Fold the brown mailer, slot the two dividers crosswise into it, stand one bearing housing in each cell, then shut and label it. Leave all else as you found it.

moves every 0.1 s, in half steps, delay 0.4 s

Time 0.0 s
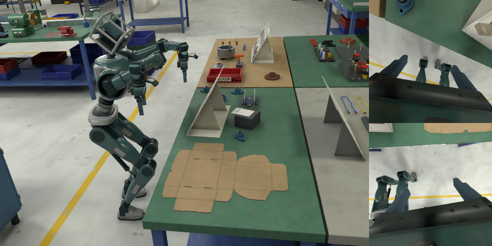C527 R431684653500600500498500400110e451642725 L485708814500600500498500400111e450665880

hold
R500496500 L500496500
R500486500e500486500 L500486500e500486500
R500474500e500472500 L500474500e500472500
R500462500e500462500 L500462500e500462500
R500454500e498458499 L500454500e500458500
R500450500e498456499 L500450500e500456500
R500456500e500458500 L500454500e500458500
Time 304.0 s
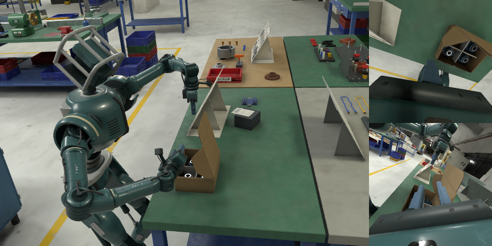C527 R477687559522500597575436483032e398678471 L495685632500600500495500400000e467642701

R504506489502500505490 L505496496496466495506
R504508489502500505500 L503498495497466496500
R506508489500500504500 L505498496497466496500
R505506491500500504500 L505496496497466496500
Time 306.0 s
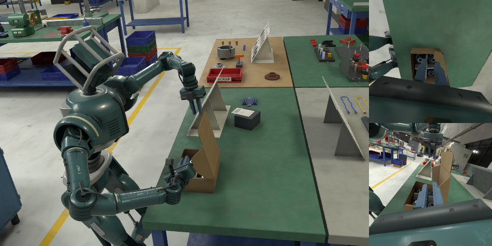C527 R483694549522500597586454480012e401679472 L500683627516599493593483467023e466639702

R513508498501500507500 L504504493488470498503
R513508498502500508500 L504504493489468499500
R513506498502500508503 L506504494489468499500
R515506497501500507503 L506504494489468499500
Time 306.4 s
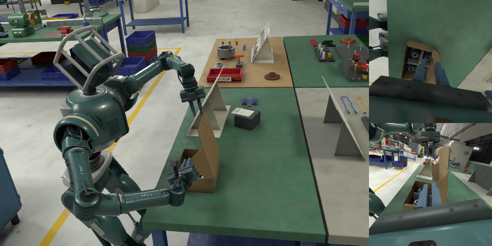C527 R486696549522500598589460480008e404680473 L500684626519598489598480493024e465639702

R514508499501500507489 L505504496489468499500
R512510500502500508500 L503504495490470497500
R512508500502500508500 L504504493489470499503
R513508498501500507500 L504502493489468499500
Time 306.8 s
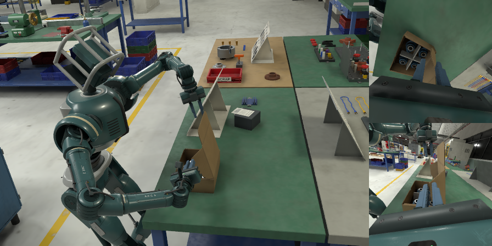C527 R489698548522500598591465479011e406681474 L501685624523596485596480519027e465639703

R512508500502500505500 L506502494489468499500
R508504502 L506504494489468499500e498494499
R503502506 L505506496489470499500
R502500508 L507518495494482499500
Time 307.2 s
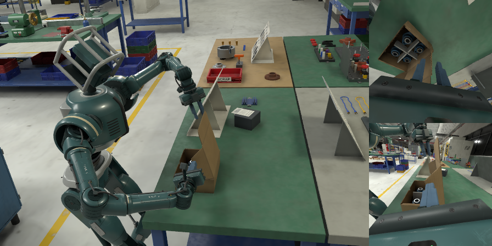C527 R492700548522500598593471479000e409682476 L502686623528595484588481543030e465640703

R500500509 L510532494498494499503
R500500509 L515540494
R501500510 L515540494500500500494
R501500510 L515538494
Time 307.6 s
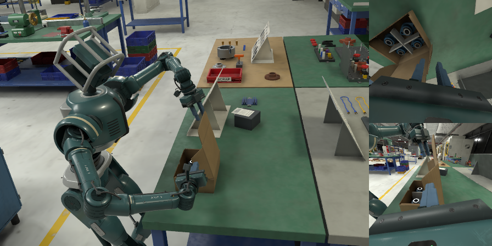C527 R493701549522500598594473479000e411683477 L504687622533593484575485564030e465639703

R502500508 L513536493
R500500504 L507522495
L503508499
hold
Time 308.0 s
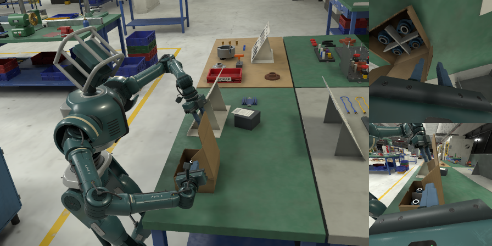C527 R494701551522500598594473479000e411683477 L506695621534593484573485567029e467642701

hold
hold
hold
L500498500500502500474
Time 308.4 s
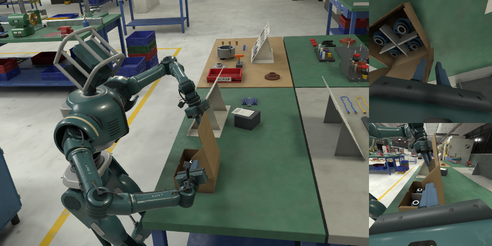C527 R494701552522500598594473479000e411683477 L508700620534593484573485567026e468644700

hold
L500500500
hold
hold
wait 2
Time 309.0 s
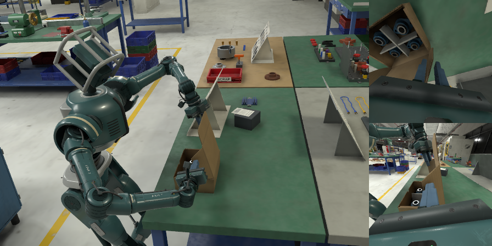C527 R494701552522500598594473479000e411683477 L508700620534593484574485566017e468645701

hold
R501500510501500503500 L498500499497488501500
R504498518 L496500495495476504500
R504498518500500504500 L497500494494470506500
R503500515500500504500 L496498491494468506500
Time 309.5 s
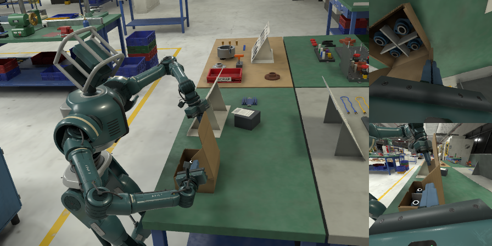C527 R494701552522500598594473479000e411683477 L508700620534593483574485566002e468645701

R501500514501500503500 L496498491494468506500e510488482
R499500515501500503500 L496498491494470503500
R499502515 L496498491494470503500
R500502516 L496498491494468503500
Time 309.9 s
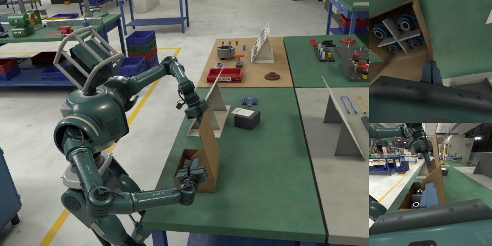C527 R494701555522500598595476479000e412683478 L507700618534593486561490578002e469644699

R501502514 L497498489495468502500
R499502513 L496498491493470501500
R499502513 L498498492493470501500
R499502513499500497500 L496498491491468500500
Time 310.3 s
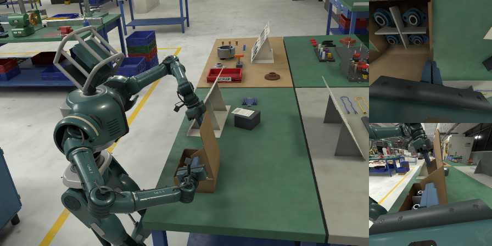C527 R494701558522500598595477479000e413684478 L506699616534593489542496591002e471643696

R496502511498500495500 L495500493492472498500
R495504509498500495500 L494502494492478493500
R492506507498500492500 L492504498494486490500
R490506506497500489500 L490504501495494488500
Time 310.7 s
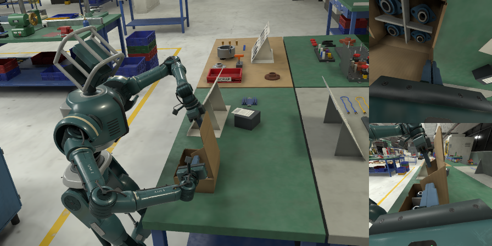C527 R495701561522500598595477478000e414684479 L506700614535593492519501598002e473642692

R494504503498500492500
L499498502499500497500
hold
R498500504500498500500
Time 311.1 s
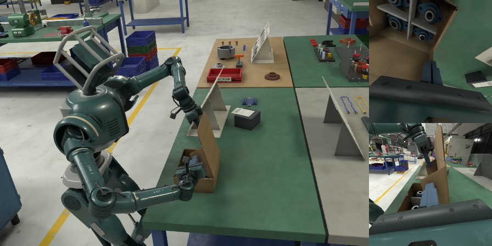C527 R493702562523500597593471478000e414685479 L504701613541591493506505600002e474643690

hold
L499498502499500497500
R494506503498500492500 L494502503498502492500e496496507
R486510504497500485500 L487508507497502485500e494498511
R485512503496500482500 L484512507497500480500
R486512504495498484500 L485514506496500482500
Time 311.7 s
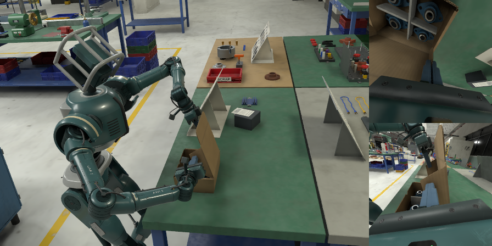C527 R493702562522500597593469479000e413686479 L503701613542590493506505600002e474643691

R486512504495498484500 L486514504495498484500
R486514504496500482500 L488516505494498483500
R486514504496500482500 L487516507496500482500
R489514503495500484500 L487516507495500484500
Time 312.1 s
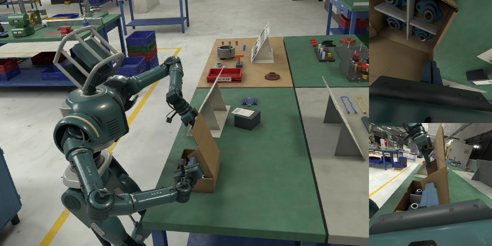C527 R490704562523500597589460479000e411687479 L501703613551585491508506599002e473643692

R491514504495500484500 L488516505495498484500
R491514504495500484500 L488516505494498485500
R494508503497500489500 L494510503496498491500
R498502504 L496504503
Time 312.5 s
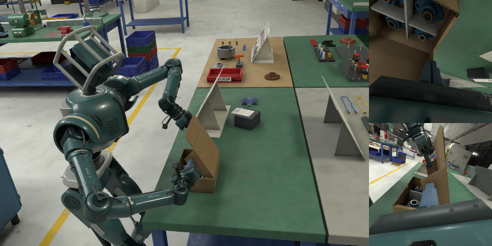C527 R488707563522500597583448481000e409689479 L498706614563577488510507599002e473646693

hold
hold
hold
R497500489
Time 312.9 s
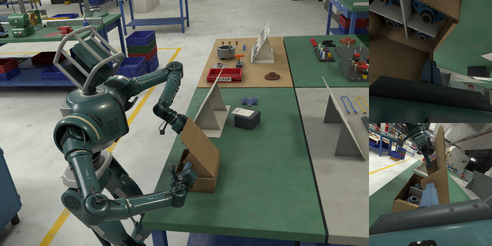C527 R486710563523500597577438482000e407691479 L496709615571569486510509599002e474650692

R495500477
R493502471
R494496474500500500514
R492468486500500500511
R488440498500500500517
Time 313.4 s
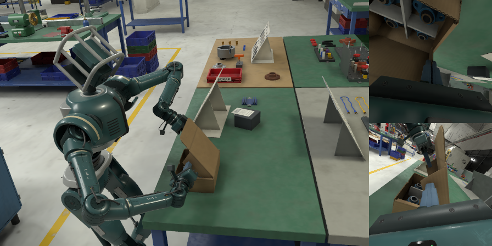C527 R485710562522500597577438482000e407691479 L496709615571569486510509599002e475650692

R485430506e490462481
R484430507500500500515 Le498494504
R482430508
R482434508
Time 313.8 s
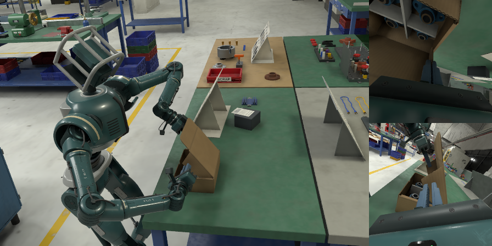C527 R484707557522500597577438482011e404688476 L496709615571569486510509599002e475650692

R490458506
hold
R500500500
hold
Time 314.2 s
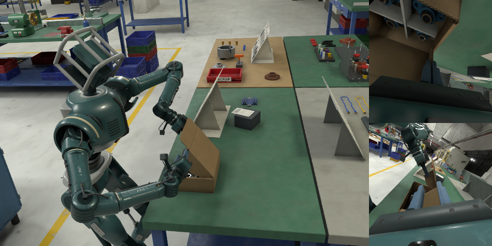C527 R480692559523500597577439482032e401681472 L496709615571569486510509599002e474649692

R500500504500500500497
R507498520501500503507
R514494537500500504504
R516494545502500505500
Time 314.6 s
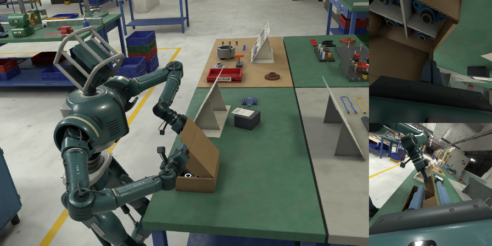C527 R479686559522500597577439482032e400679471 L496709615571569486510509599002e474649692

R515496543502500505500
R509498525
R502498508
R499500502
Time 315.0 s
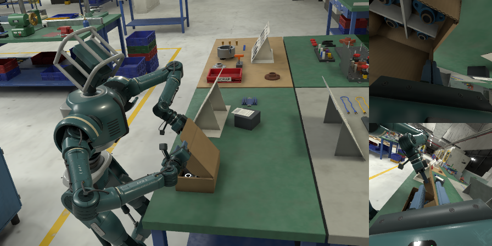C527 R481686565522500597578440482025e403679473 L496709615571569486510509599002e474649692

R499500502500500500474
hold
hold
hold
hold
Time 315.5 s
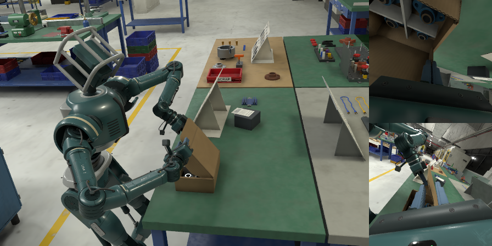C527 R482685569522500597579442482025e407680474 L496709615571569486510509599002e474649692

hold
hold
hold
L500500504504506502524
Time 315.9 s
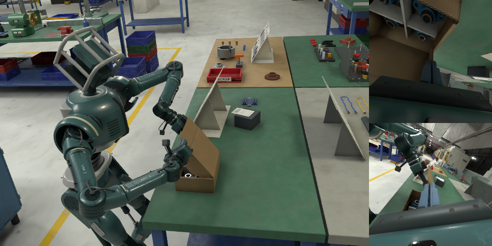C527 R482685570522500597579442482002e407680474 L496709615571569486510509599002e474649692

L498502508508512502500
R500500500 L484512505507510513500
L467522502505504523500
L461524504503502527500
L463524509504502525497
L480514528506506517500e482494524
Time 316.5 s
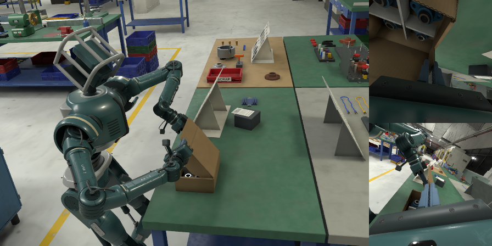C527 R482685569522500598579442482002e407680474 L496709616570570486514506599014e473649694

L498504545509510509495
L510498553509512505500
L514496553511514504500
L512488541513522505500
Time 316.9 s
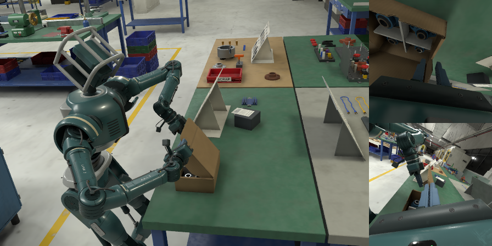C527 R482685569522500598579442482002e407680474 L488713617556582487516505599026e473649695

L511480526517528507496
L507480520517530507500
L506480519517532507500
L506480522517532507500
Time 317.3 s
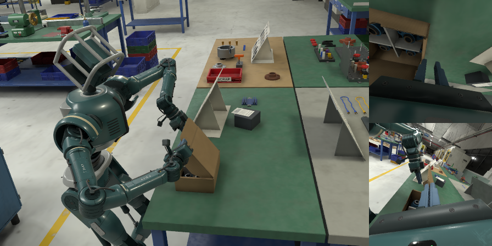C527 R482685569522500598579442482002e407680475 L489714628550586488525499597021e464649707

L506480522517532507496e483484511
L508482523516530509500
L508484523518532510500
L509482521518532508500
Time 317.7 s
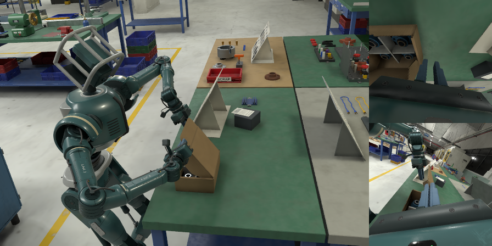C527 R482685569522500598579442482002e407680475 L491709633543590488546490588017e458647713

L508482518517528507500
L503490511509518505500
L503496504504506502503
hold
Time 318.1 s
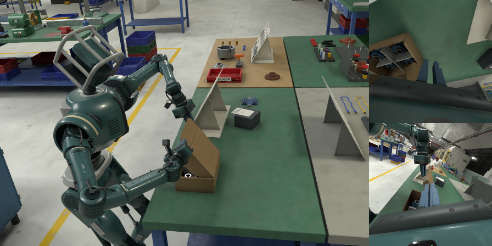C527 R482685569522500598579442482002e407680475 L493705638534593490567483573013e454644715

L500500500500500500495
hold
hold
hold
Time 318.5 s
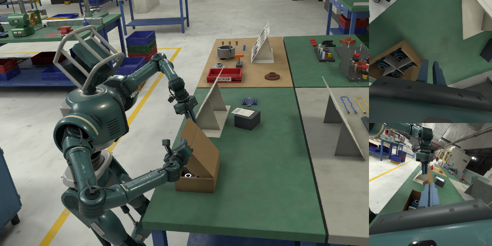C527 R482685569522500598579442482002e407680475 L494703640530595493577481561016e454643715

R495504502497500485500 L499492497504514500500
R491508504493500471500 L498486495509530500500
R491512504492500468500 L499482493508536502503
R491512504492500468500 L498482495510536503500
